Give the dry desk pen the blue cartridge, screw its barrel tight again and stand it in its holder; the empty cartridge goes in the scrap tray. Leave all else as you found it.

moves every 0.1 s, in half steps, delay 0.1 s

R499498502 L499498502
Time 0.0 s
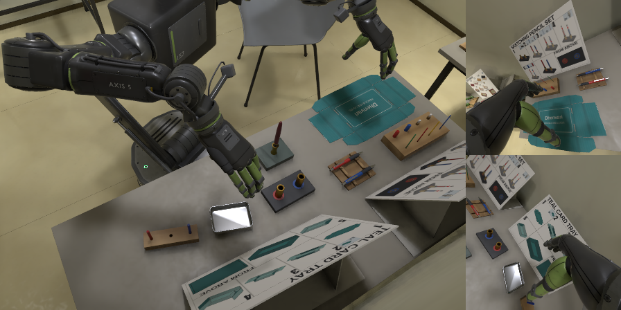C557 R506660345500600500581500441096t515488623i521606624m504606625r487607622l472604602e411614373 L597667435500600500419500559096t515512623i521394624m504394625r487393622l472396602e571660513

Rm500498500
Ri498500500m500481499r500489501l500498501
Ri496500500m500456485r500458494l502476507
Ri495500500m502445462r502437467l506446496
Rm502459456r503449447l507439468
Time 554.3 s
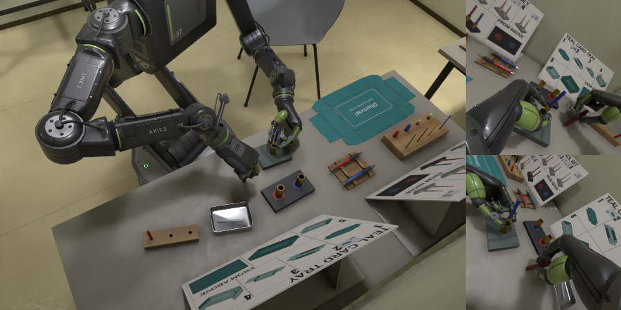C557 R514707372506600497593494463005t515534624i523553625m506556625r490542556l478542551e417648356 L538708397444531424420500559007t515469624i515438626m507456574r490459565l478461560e525716519

R501468504
R499464504e498482501
R499464502 Le498500501
R500466500e496484501
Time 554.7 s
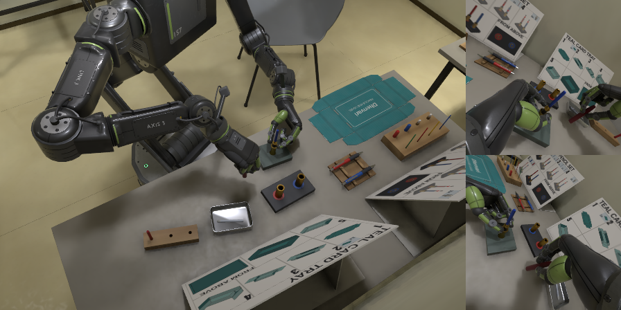C557 R514700372506600497593494463005t515534624i523553625m506556625r490542556l478542551e417645356 L537708397444531424420500560007t515469624i515438626m507456574r490459565l478461560e525715519

R498470501 Le500508500
R500466500e498484501
R497478505 Le499512498
R501474504e498486501
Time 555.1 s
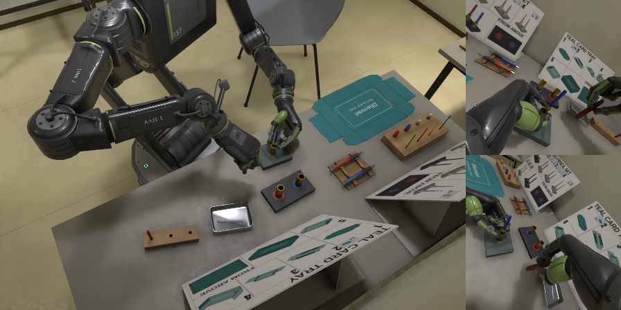C557 R514693372506600497593494463005t515534624i523553625m506556625r490542556l478542551e416643356 L538708397444531424420500559007t515469624i515438626m507456574r490459565l478461560e525715519

Rt499508498i500498500m499493497r500501500
R501490502
hold
hold
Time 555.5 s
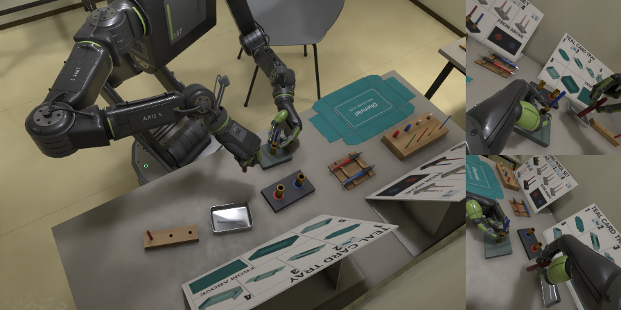C557 R514692372505600497593494463005t515534624i524553625m506555625r490543556l478542551e416641356 L538708397444531424420500559007t515469624i515438626m507456574r490459565l478461560e525716519

R503492503
R504484507
R507478511
R509472512498500501500
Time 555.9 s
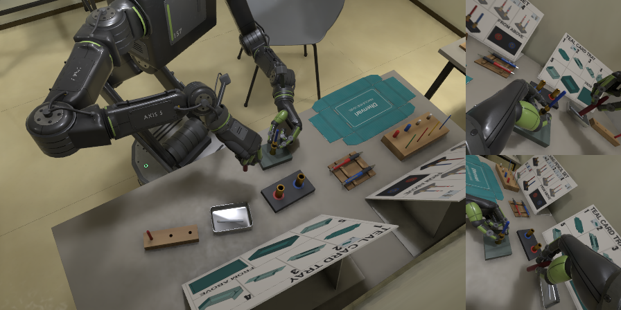C557 R514690372505600497593494463005t515534624i524553625m505555625r490543556l478542551e417641356 L538708397444531424420500559007t515469624i515438626m507456574r490459565l478461560e525716519

R509464512
R510456514499500502500
R513448517
R518446522497500503500
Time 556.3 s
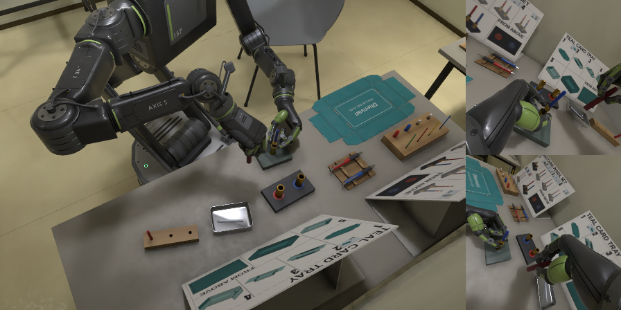C557 R517682375504600496593494463005t515534624i524553625m505555625r490543556l478542551e420638356 L538708397444531424420500559007t515469624i515438626m507456574r490459565l478461560e525716519

R526454528
R532464535499500502500e551472503
R536472540499500502500
R537478544497500503500
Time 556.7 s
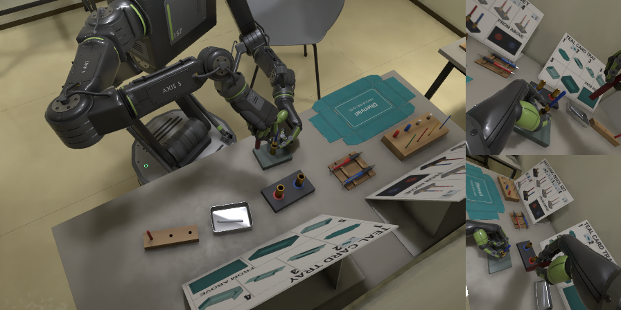C557 R523673381503600494593496463005t515534624i524553625m505555625r490543556l478542551e429633356 L538708397444531424420500559007t515469624i515438626m507456574r490459565l478461560e525716519

R539486545
R541490545498500501500
R538492541498500501500
R532496535498500501500e548486516
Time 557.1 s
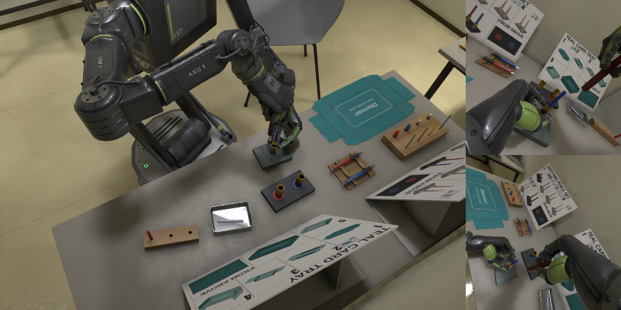C557 R532670390501600493593497464005t515534624i524553625m505555625r490543556l478542551e443629358 L538708397444531424420500559007t515469624i515438626m507456574r490459565l478461560e525716519

R524504529498500501500 L499498502
R516512522498500501500
R508514514
R505512509
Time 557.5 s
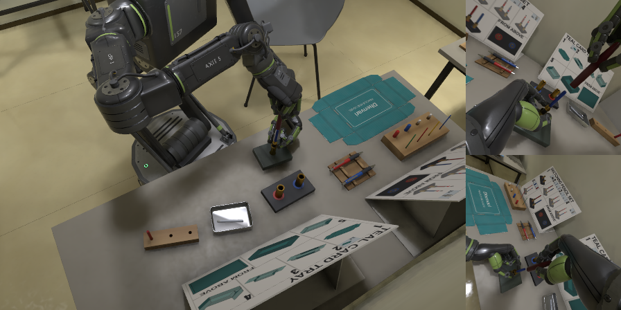C557 R537672395500600491593497464005t515534624i524553625m505555625r490543556l478542551e452627361 L538708397444531424420500559007t515469624i515438626m507456574r490459565l478461560e525717519

R502506506
hold
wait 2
R499502502
R499506502
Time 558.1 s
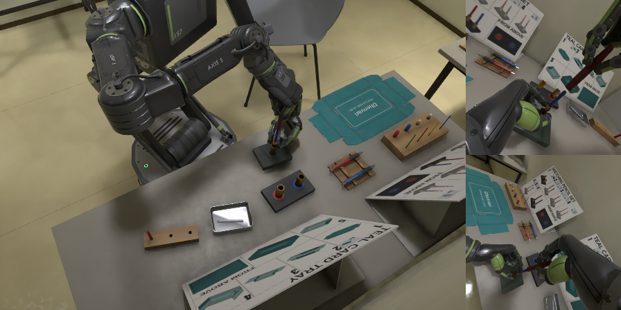C557 R537674396500600491593497464005t515534624i524553625m505555625r490543556l478542551e454628361 L538708397444531424420500559007t515469624i515438626m507456574r490459565l478461560e525716519

R499508502
R498508501
R498508501
R501508502
